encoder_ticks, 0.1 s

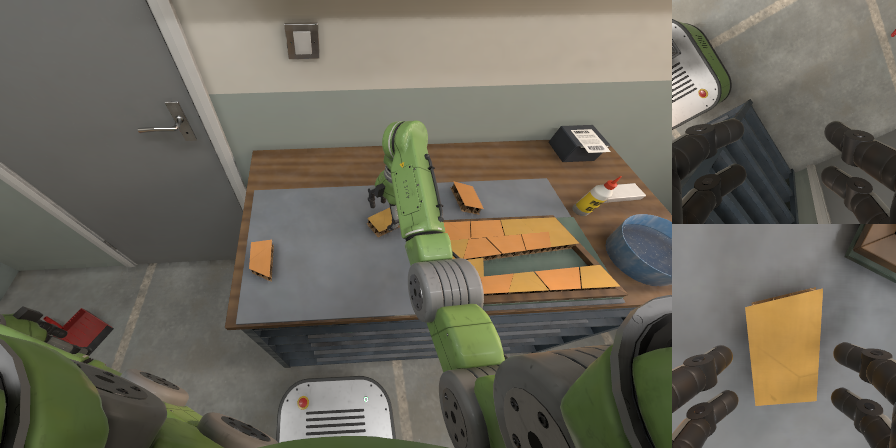R joints -3 5 63 39 129 136 -74, 566 -168 73, 0 0 -100, -90 -44 0, 70, tips 18 -43 146, 18 43 147, -18 43 147, -18 -43 147. L joints 66 -31 86 63 76 -165 -110, 229 526 118, 0 0 -100, 48 87 0, 56, tips 18 36 147, 18 -36 146, -18 -36 147, -18 37 147. Torso joints 762. Base. Head -3 56. Camera 104 -2 717, 56 -3 -83, -5 -100 0
2010,2101,2764,2496,3512,3600,1204,70,18,-43,146,18,43,147,-18,43,147,-18,-43,147,2799,1700,3025,2765,2908,170,801,56,18,36,147,18,-36,146,-18,-36,147,-18,37,147,762,0,0,2048,2018,2687

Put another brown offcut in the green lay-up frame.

2010,2100,2761,2499,3515,3596,1207,70,18,-43,147,18,43,147,-18,43,147,-18,-43,147,2799,1700,3025,2765,2908,170,801,56,18,35,147,18,-37,146,-18,-36,147,-18,37,147,762,0,0,2048,2019,2686
